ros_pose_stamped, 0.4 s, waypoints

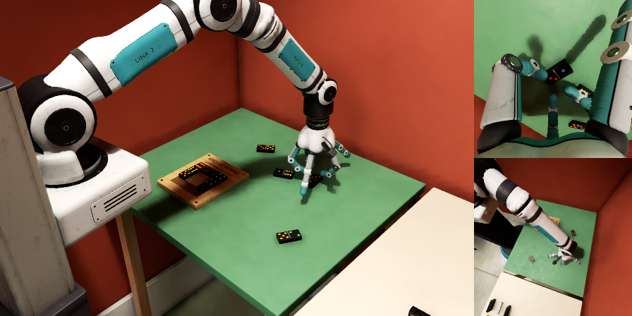R 672 -174 789, 1 0 -100, 2 100 0, 39, tips 0 -27 132, 113 -37 129, 16 22 133, -16 22 133, -112 -37 129. Base. Camera -300 -720 1535, 64 55 -53, 63 -77 -3
pose: {position: {x: 0.6720, y: -0.1740, z: 0.7889}, orientation: {x: 0.010, y: 1.000, z: -0.001, w: 0.003}}
gripper: {position: 0.0387}
thumb: {thumb_x: 0.0000, thumb_y: -0.0274, thumb_z: 0.1324}
index: {index_x: 0.1127, index_y: -0.0367, index_z: 0.1293}
middle: {middle_x: 0.0164, middle_y: 0.0221, middle_z: 0.1327}
ring: {ring_x: -0.0161, ring_y: 0.0219, ring_z: 0.1327}
little: {little_x: -0.1124, little_y: -0.0369, little_z: 0.1291}
base: {forward: 0.0000, left: 0.0000, turn_left: 0.000}

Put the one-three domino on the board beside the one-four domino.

pose: {position: {x: 0.6723, y: -0.1749, z: 0.7581}, orientation: {x: 0.012, y: 1.000, z: -0.001, w: 0.003}}
thumb: {thumb_x: 0.0000, thumb_y: -0.0273, thumb_z: 0.1323}
index: {index_x: 0.1129, index_y: -0.0367, index_z: 0.1291}
middle: {middle_x: 0.0165, middle_y: 0.0221, middle_z: 0.1326}
ring: {ring_x: -0.0162, ring_y: 0.0220, ring_z: 0.1326}
little: {little_x: -0.1125, little_y: -0.0370, little_z: 0.1291}
